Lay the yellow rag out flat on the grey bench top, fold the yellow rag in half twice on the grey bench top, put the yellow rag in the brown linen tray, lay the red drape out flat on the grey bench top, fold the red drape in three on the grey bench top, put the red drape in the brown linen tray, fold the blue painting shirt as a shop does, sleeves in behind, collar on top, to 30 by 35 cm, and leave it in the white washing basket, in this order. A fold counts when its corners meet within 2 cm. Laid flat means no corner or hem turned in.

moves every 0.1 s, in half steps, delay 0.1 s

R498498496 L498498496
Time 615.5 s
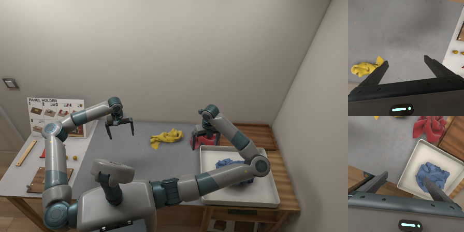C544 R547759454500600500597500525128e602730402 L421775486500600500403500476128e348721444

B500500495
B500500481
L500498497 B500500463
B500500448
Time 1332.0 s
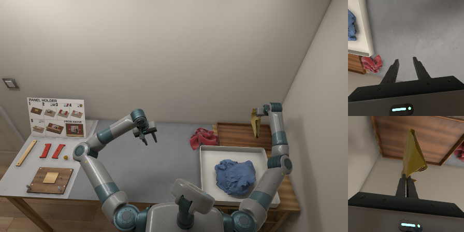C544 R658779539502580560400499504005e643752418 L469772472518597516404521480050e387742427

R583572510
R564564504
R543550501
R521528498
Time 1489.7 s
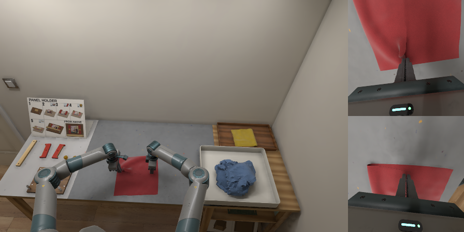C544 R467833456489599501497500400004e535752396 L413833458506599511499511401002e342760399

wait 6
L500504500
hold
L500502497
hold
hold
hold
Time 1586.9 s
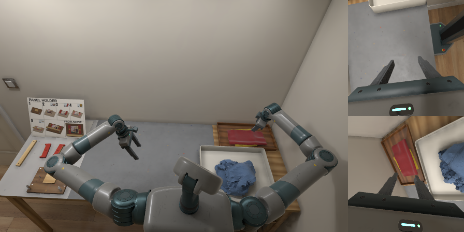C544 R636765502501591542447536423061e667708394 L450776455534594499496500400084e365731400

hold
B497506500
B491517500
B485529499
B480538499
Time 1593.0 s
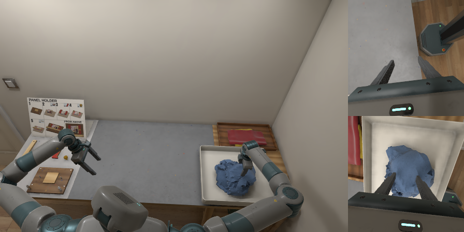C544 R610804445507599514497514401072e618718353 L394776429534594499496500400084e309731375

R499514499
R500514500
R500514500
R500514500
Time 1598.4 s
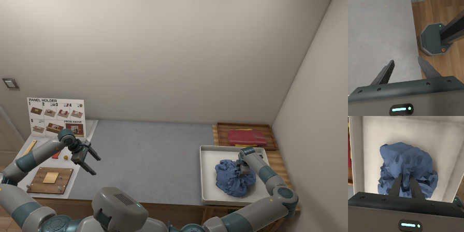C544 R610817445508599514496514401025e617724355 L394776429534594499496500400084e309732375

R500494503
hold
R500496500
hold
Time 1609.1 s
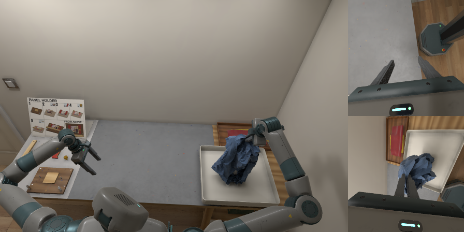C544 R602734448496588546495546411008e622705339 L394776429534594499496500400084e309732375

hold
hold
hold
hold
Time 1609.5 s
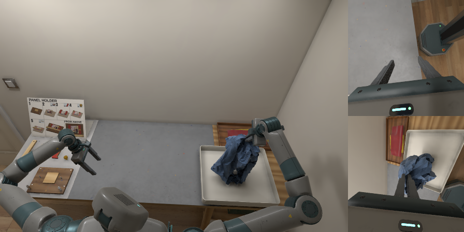C544 R602734448496588546495546411008e622705339 L394776429534594499496500400084e309732375

hold
hold
hold
hold
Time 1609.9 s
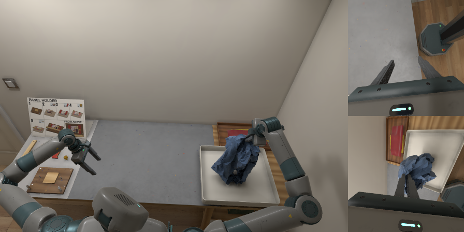C544 R602734448496589546495546411008e622705339 L394776429534594499496500400084e309732375

hold
R499490499501500501497
R501484499501500501506
hold
R500488497
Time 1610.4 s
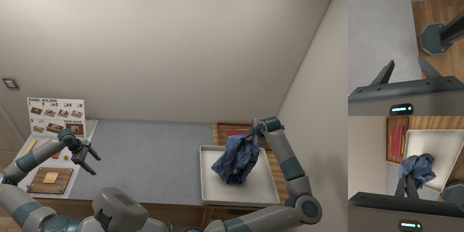C544 R603733448495588547495546412007e622705339 L394776429534594499496500400084e309732375

hold
hold
hold
hold
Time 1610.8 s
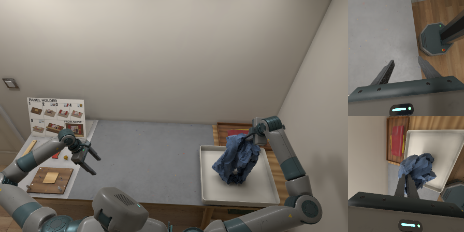C544 R603732448495588547495546412008e622705339 L394776429534594499496500400084e309732375

hold
hold
R496486499501500499490
R496474499500500497500
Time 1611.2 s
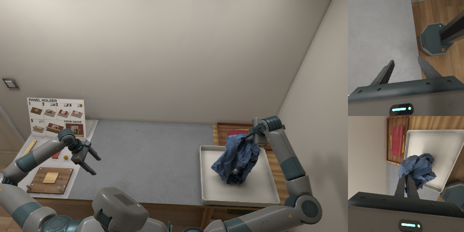C544 R603732448495588547495546412007e622704339 L394776429534594499496500400084e309732375

R496462499
R497458500
R499466499
hold
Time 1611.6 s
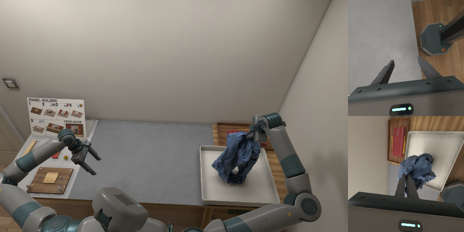C544 R602727449496589546495546411007e621703341 L394776429534594499496500400084e309732375

hold
hold
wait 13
R496480499505502507500
R493460499506502514500
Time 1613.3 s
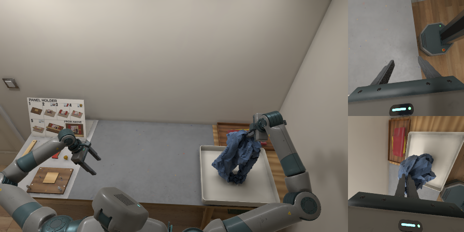C544 R602726449496589546495546411007e621702342 L394776429534594499496500400084e309732375

R489426501511504524500
R482398499514504532500
R477378498516504539500e496474502
R473370497515504543500
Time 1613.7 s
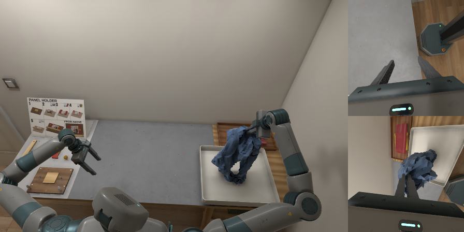C544 R601714449486585551487550414007e621700342 L394776429534594499496500400084e309732375

R473370500511506545500
R470372503508506545500
R469376507502506545500
R468380509499506545500
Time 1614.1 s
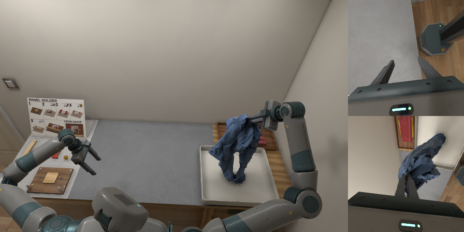C544 R597694450468576557472550418007e619694345 L394776429534594499496500400084e309732375

R465386509495506544500
R464392507492506544500
R461394508489506544500e464448548
R459398509487506545500
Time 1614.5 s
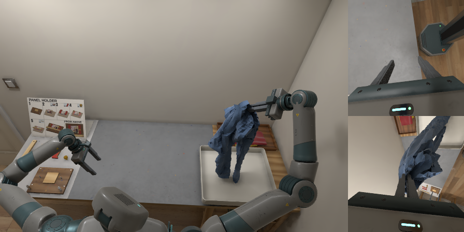C544 R592676451451568555459538417007e614687353 L394776429534594499496500400084e309732375

R457398512485506543500
R453398516485506543500
R446398518484504542500
R437398516484504542500
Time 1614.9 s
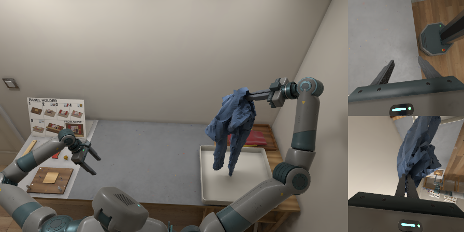C544 R585660454437559552449519416006e606678362 L394776429534594499496500400084e309732375

R420402517486500539500
R400408518492500536500
R385422523497498530500
R377438523503498524500
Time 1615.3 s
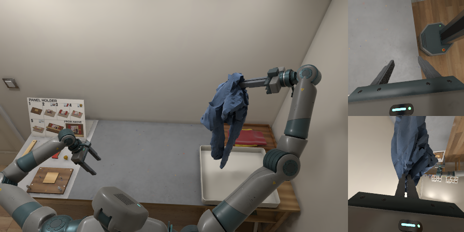C544 R574647457428549548446503416006e600672368 L394776429534594499496500400084e309732375

R371452523505498518500
R368462523508500515500e491512519
R365466523509500514500
R365470523509500511500
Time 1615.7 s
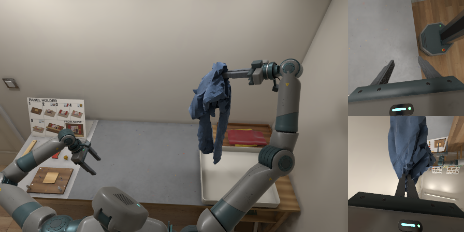C544 R554638462423541548447499415006e597672371 L394776429534594499496500400084e309732375

R364474522509500511500
R362482524508500510500
R362488524508500510500
R365492521508500510500
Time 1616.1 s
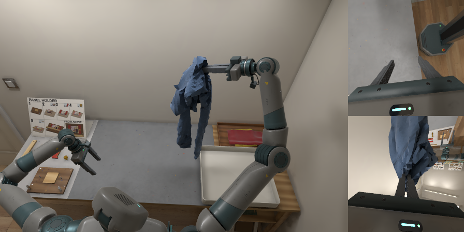C544 R529635467421534550447500415006e593673377 L394776429534594499496500400084e309732375

R365494518506500508500e469496534
R363496516506500508500
R361498517505500507500
R359500518505500507500
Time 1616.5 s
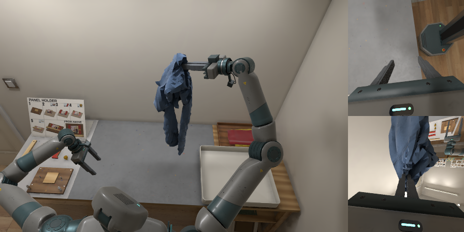C544 R507634471419530551447501415006e588672382 L394776429534594499496500400084e309732375

R362496521505500507500
R371496523
R395494518503500506500
R424496512
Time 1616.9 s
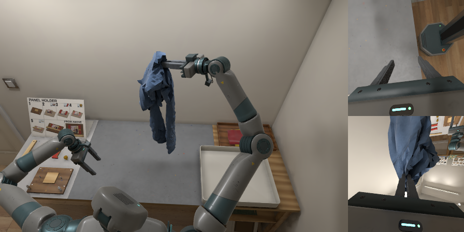C544 R487634475419527551447501415006e581670387 L394776429534594499496500400084e309732375

R458494502
R483496498
hold
hold
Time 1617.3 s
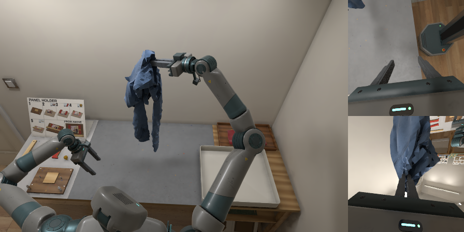C544 R477634477418526552447501415006e575669390 L394776429534594499496500400084e309732375

hold
R501496496500500503500
hold
hold
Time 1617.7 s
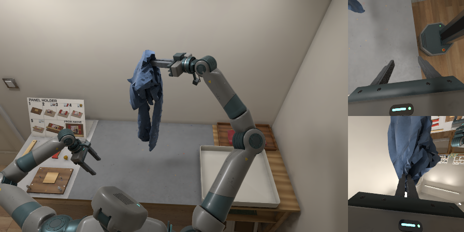C544 R477634477418526552447500415006e575669390 L394776429534594499496500400084e309732375

hold
hold
hold
hold
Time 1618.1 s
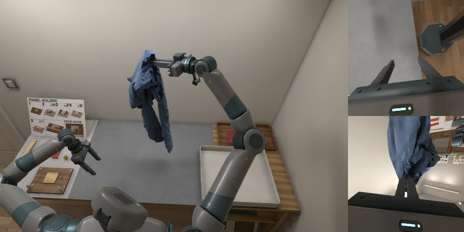C544 R477634477418525552447500415006e575669390 L394776429534594499496500400084e309732375

hold
hold
hold
hold
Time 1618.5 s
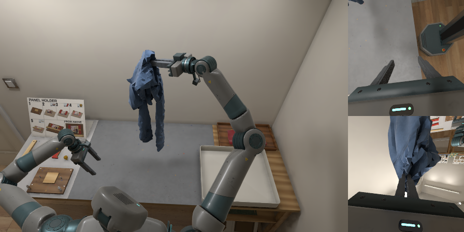C544 R477634477418525552447500415006e575669390 L394776429534594499496500400084e309732375

hold
hold
hold
hold
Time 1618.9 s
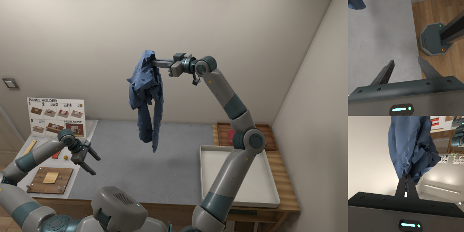C544 R477634477418525552447500415006e575669390 L394776429534594499496500400084e309732375

hold
hold
hold
hold
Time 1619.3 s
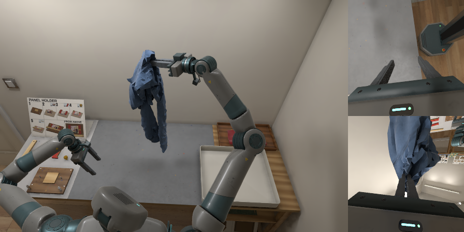C544 R477634477418525552447500415006e575669390 L394776429534594499496500400084e309732375

hold
hold
hold
hold
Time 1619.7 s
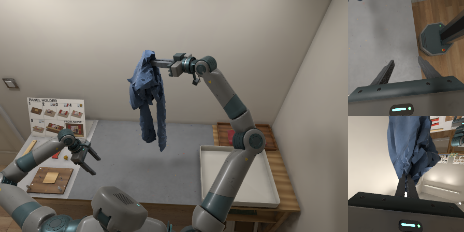C544 R477634477418525552447500415006e575669390 L394776429534594499496500400084e309732375

hold
hold
hold
hold
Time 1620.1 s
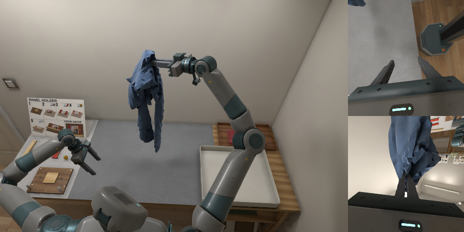C544 R477634477418525552447500415006e575669390 L394776429534594499496500400084e309732375

hold
hold
hold
hold
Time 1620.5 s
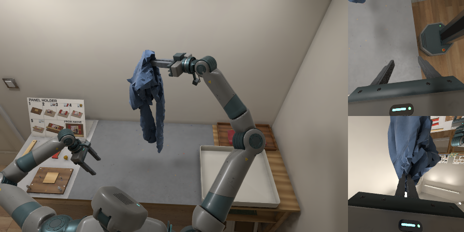C544 R477634477418525552447500415006e575669390 L394776429534594499496500400084e309732375

hold
hold
hold
hold
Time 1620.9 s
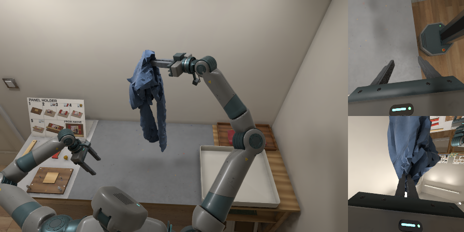C544 R477634477418525552447500415006e575669390 L394776429534594499496500400084e309732375

hold
hold
hold
hold
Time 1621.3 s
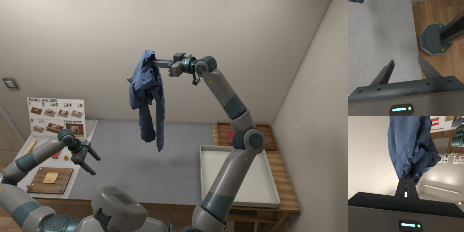C544 R477634477418525552447500415006e575669390 L394776429534594499496500400084e309732375

hold
hold
hold
hold
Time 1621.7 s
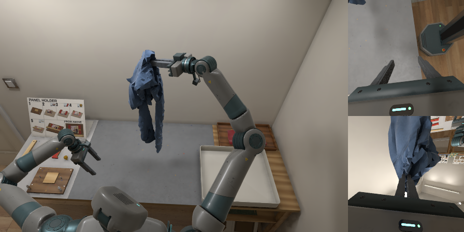C544 R477634477418525552447500415006e575669390 L394776429534594499496500400084e309732375

hold
hold
hold
hold
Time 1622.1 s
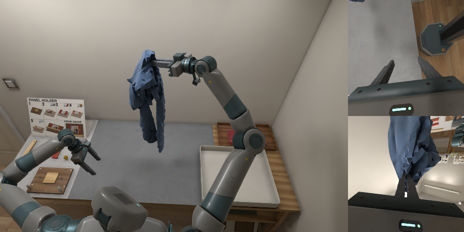C544 R477634477418525552447500415006e575669390 L394776429534594499496500400084e309732375

hold
hold
hold
hold
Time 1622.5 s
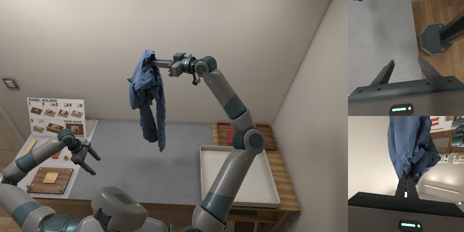C544 R477634477418525552447500415006e575669390 L394776429534594499496500400084e309732375

hold
hold
hold
hold
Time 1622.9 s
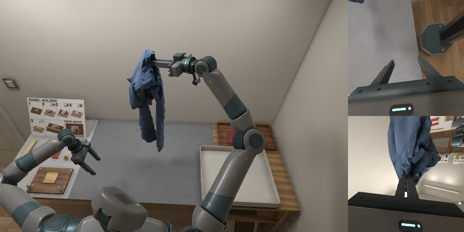C544 R477634477418525552447500415006e575669390 L394776429534594499496500400084e309732375

L500496497500500500486
L497490497501496496500
L491482498501490490500
L483470495501480484500
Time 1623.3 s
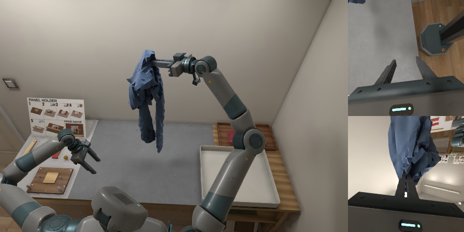C544 R477634477418525552447500415006e575669390 L393775429535594499497501400070e308731373

L477460493500472479500
L473452491499468475500
L473448491497466470500
L474448493496466469500
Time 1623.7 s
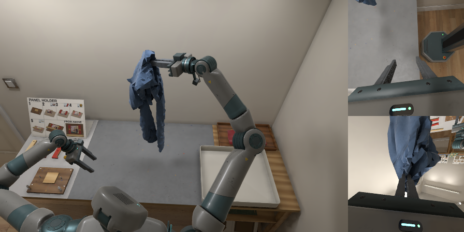C544 R477634477418525552447500415006e575669390 L390770429544590504509500400070e304729366

L476448494496466469500
L479448497496468469500
L481450497493468469500
L483450498490468469500
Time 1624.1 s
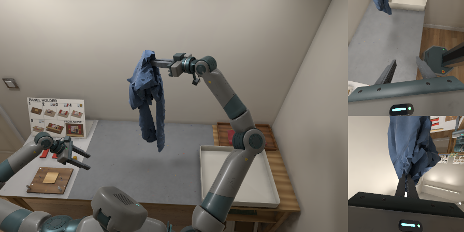C544 R477634477418525552447500415006e575669390 L385761428558580513529493405070e297724350

L484450497489468468500
L487450496487470469500
L488452495487470469500
L490452496486472468500
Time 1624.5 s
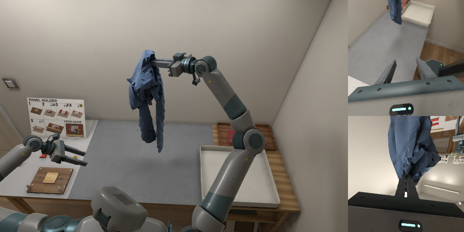C544 R477634477418525552447500415006e575669390 L383754428569570519544481412070e294719341

L490452499486472468500
L492452500483472468500
L492454500483474468500
L493452499480474468500
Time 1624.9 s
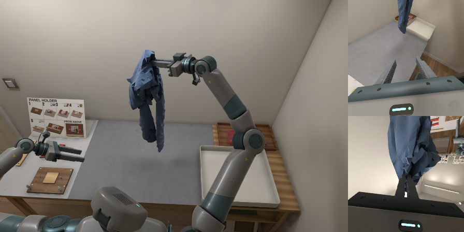C544 R477634477418525552447500415006e575669390 L381746428577559525552465422070e293715334

L493454499480476468500
L493454499479476467500
L493456499479478467500
L494456500477480466500
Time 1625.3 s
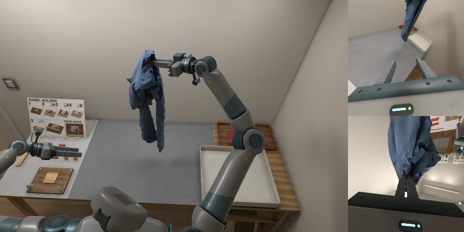C544 R477634477418525552447500415006e575669391 L379739428583548529554447435070e292712328

L494456500477480466500
L494456500476482467500
L494458500476482467500
L496460499474484466500
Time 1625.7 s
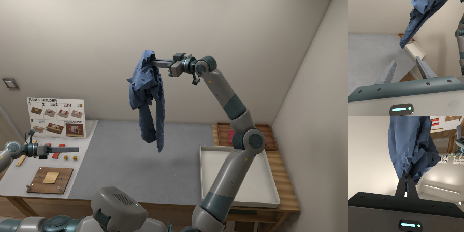C544 R477634477418525552447500415006e575669391 L378733429587538533550431447070e292710326

L497460500474484466500
L499460501473486467500
L499458501473488467500
L497460503473488467500
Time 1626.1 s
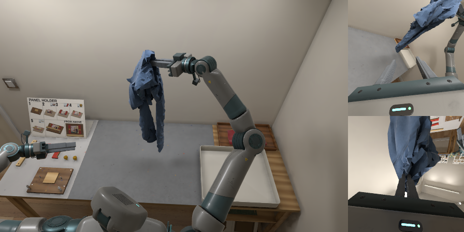C544 R477634477418525552447500415006e575669391 L377726429590525536538414465070e292708323

L497460503471490466500
L499462504470490467500
L500462503470492467500
L502464504470492467500
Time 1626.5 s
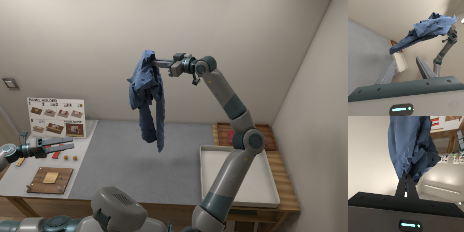C544 R477634477418525552447500415006e575669391 L377721430591515538524405480070e292708322

L500466506472494469500
L500472506475496474500
L500478503482498481500
hold
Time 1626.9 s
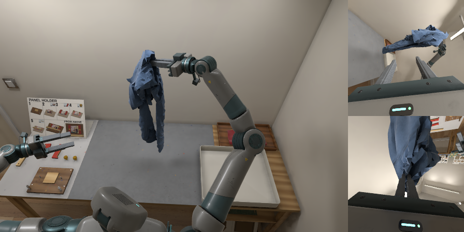C544 R477634477418525552447500415006e575669391 L376716431592506540508400497070e292708322

hold
hold
L503496497
hold
hold
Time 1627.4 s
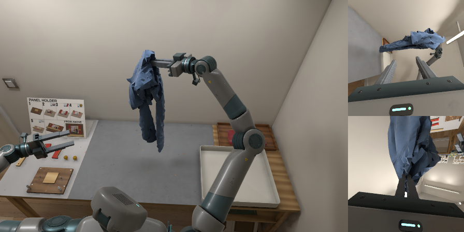C544 R477634477418525552447500415006e575669391 L376714432592504540503400501070e292708322

hold
hold
L505496494
hold
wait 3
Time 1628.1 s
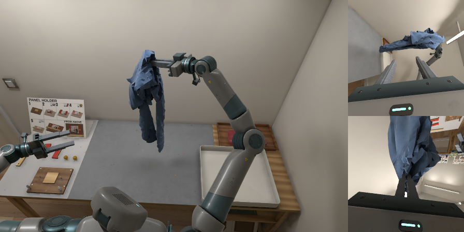C544 R477634477418525552447500415006e575669391 L377714431592504540503400501070e292708322

L504500498500500500534
L507508501506500503500
L515520508510502507500
L524536519522504512500
L534552531529506516500
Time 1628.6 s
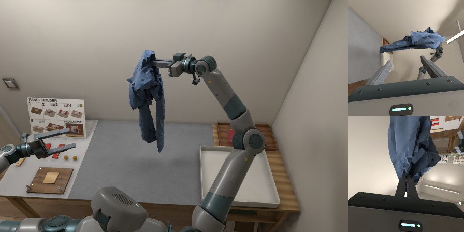C544 R477634477418525552447500415006e575669391 L378716432592504540505400498104e292709325

L543562539535508518500
L549564542538508521500
L551564539538508521500
R504496496 L553562534539508519500
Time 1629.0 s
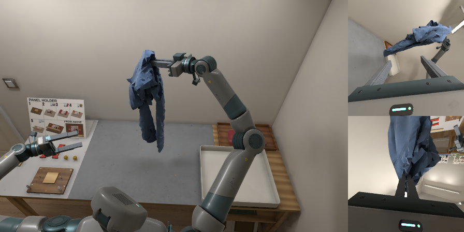C544 R477634477418526552447500415006e575669391 L383725438593505537513403481104e293716333

L553560534539508519500
L551558536539508519500
L556556537539508519500
L560554535539508519500e525548568
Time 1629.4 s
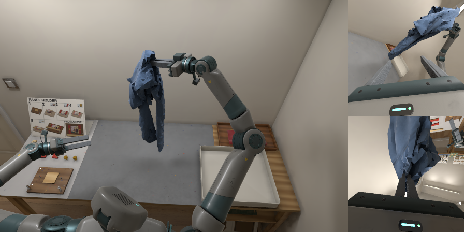C544 R477634477418525552447500415006e575669390 L392736445594508533523413456104e296726346

L564550537541508518500
L565548535541508518500
L566548538539508517500
L567552536539510517500
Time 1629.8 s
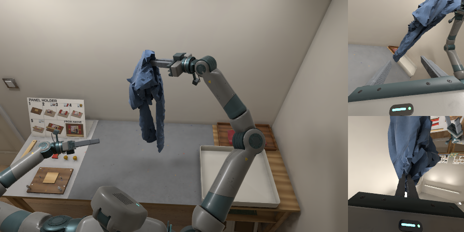C544 R477634477418525552447500415006e575669390 L401744451595510531528426439104e299732354

L570552536539510517500
L573552539539510517500
L575550539540510515500
L577548537540510515500e550546570
